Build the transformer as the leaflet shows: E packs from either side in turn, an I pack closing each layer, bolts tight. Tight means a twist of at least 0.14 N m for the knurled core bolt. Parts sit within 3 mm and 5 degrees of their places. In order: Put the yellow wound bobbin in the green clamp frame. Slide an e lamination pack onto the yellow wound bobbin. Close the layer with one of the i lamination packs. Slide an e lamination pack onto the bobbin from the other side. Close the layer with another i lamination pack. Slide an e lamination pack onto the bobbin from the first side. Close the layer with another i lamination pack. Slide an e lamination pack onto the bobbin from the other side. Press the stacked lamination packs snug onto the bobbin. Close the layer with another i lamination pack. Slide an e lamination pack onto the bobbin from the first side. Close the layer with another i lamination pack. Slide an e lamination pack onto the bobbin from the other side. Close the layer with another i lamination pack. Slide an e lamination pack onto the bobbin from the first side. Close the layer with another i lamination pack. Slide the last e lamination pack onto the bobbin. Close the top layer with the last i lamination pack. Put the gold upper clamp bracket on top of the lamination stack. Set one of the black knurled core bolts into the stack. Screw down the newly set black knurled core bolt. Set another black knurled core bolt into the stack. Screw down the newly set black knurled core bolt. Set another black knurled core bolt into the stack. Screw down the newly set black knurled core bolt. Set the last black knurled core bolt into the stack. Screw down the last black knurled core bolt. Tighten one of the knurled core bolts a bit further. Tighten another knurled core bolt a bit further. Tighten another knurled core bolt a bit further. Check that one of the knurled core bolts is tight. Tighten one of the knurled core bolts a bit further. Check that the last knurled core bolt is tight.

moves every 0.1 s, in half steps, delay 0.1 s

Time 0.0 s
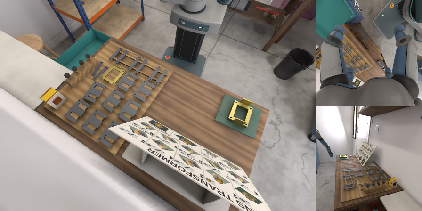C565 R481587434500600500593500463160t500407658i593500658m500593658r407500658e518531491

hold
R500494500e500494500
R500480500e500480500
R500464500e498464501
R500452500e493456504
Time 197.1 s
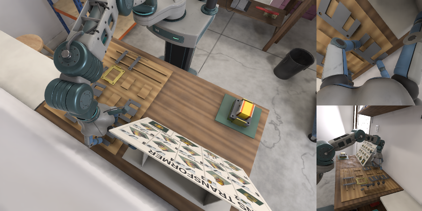C565 R454636290500600500449500414072t500455657i627500635m500546658r395500653e472557358

R464484563500484500500
R466488585502470499500
R483492596502456499500
R528490588500446500500
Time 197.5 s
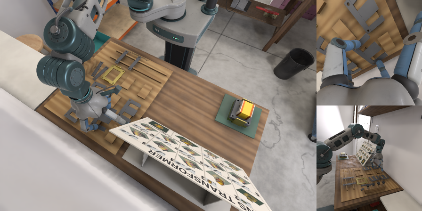C565 R448634305500600500464500407072t500455657i627500635m500546658r395500653e467548369

R571484571500442500500e524454568
R600478547502444499500
R612476530502448499500
R616478516503452500500
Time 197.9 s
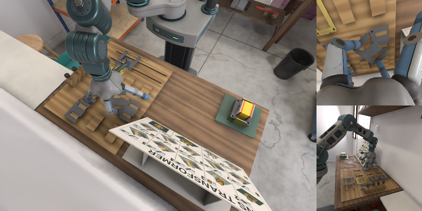C565 R463630319500600499506499400072t500455657i627500635m500546658r395500653e471538384

R617476511503454500500
R617476505502454499500
R616476504502454499500
R618476500502454499500
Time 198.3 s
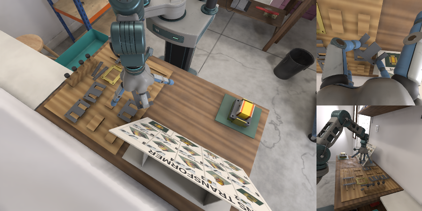C565 R488626321500600499540500408072t500455657i627500635m500546658r395500653e482532388

R620478496502454499500
R619480491502452499500
R619482488500448500500e552510481
R618484484500446500500
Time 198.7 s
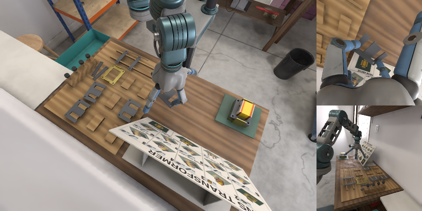C565 R514621320500600500570500429072t500455657i627500635m500546658r395500653e493531385

R616488481500444500500
R616492475500440500500
R618496474500438500500
R618496471499436498500
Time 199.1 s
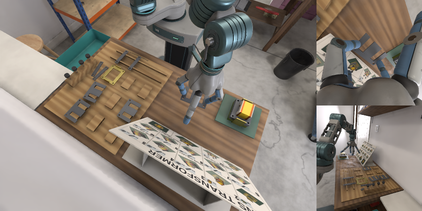C565 R540619315499600500594501466072t500455657i627500635m500546658r395500653e506534378

R617498470499436498500
R617500470500436500500
R618500471500436500500
R617500472499436498500e583546459
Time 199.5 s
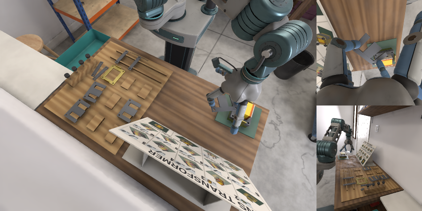C565 R565618309499600501599500514072t500455657i627500635m500546658r395500653e523541368

R615502474499436498500
R614508475499436498500
R616514475497436500500
R604526482497436500500
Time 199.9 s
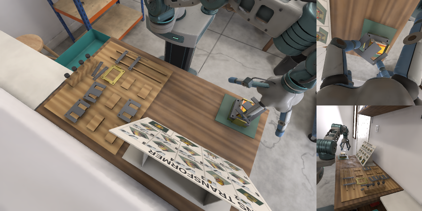C565 R590620303500600501581500559072t500455657i627500635m500546658r395500653e542551359

R588540491499440498500
R554550500499456498500
R521554506497472500500
R499544508497486500500
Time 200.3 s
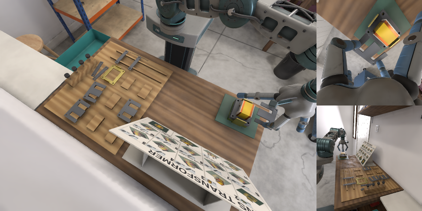C565 R607629302499600501552499586072t500455657i627500635m500546658r395500653e558561355

R492534506499496498500
R495526504
R495516504
R497506503
